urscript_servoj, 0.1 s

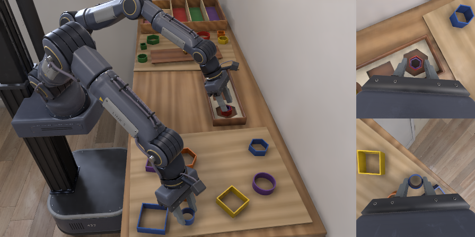R joints 38 36 -9 73 -13 39 6, 473 -626 51, 22 -21 -95, -70 -71 0, 38. L joints -32 78 0 42 -24 45 13, 662 -181 50, 40 -23 -89, -49 -87 0, 46. Torso joints 530. Base. Camera 435 -1019 750, 4 74 -67, 100 -6 -1
servoj([0.6550, 0.6346, -0.1580, 1.2740, -0.2225, 0.6878, 0.1114]) # right
rq_move(167) # right
servoj([-0.5599, 1.3642, -0.0019, 0.7254, -0.4198, 0.7853, 0.2335]) # left
rq_move(147) # left
set_torso([0.530])
set_base([0.000, 0.000, 0.0000])

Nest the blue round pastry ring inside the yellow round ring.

servoj([0.5820, 0.5602, -0.1656, 1.3334, -0.2492, 0.7217, 0.1341]) # right
rq_move(180) # right
servoj([-0.5494, 1.2864, -0.0116, 0.7763, -0.4147, 0.8089, 0.2436]) # left
rq_move(110) # left
set_base([0.000, 0.000, 0.0001])
